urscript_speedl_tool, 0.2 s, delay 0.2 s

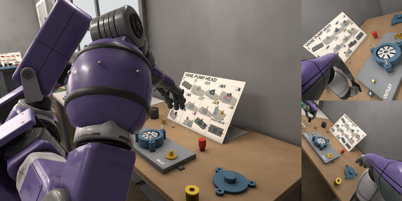R -4 193 474, 0 100 -1, 59 1 81, 96, tips 16 -32 111, 21 125 112, 4 125 113, -13 126 109. L -151 350 1065, 0 100 0, -99 0 -14, 6, tips 15 -31 124, 16 -60 125, 7 -44 63, -10 -43 56. Base. Camera 517, -2 30 95, 100 7 0

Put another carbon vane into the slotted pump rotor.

speedl(in_tool([0.000, 0.000, 0.000, 0.00, 0.00, 0.00]), a=5) # right
rq_move(0) # right
set_thumb([0.000, 0.000, 0.000]) # right
set_index([0.000, 0.000, 0.000]) # right
set_middle([0.000, 0.000, 0.000]) # right
set_ring([0.000, 0.000, 0.000]) # right
speedl(in_tool([0.192, -0.123, -0.002, 0.03, 0.02, 0.39]), a=5) # left
rq_move(255) # left
set_thumb([0.000, 0.000, 0.000]) # left
set_index([0.000, 0.000, 0.000]) # left
set_middle([0.000, 0.000, 0.000]) # left
set_ring([0.000, 0.000, 0.000]) # left
set_base([0.000, 0.000, 0.00])
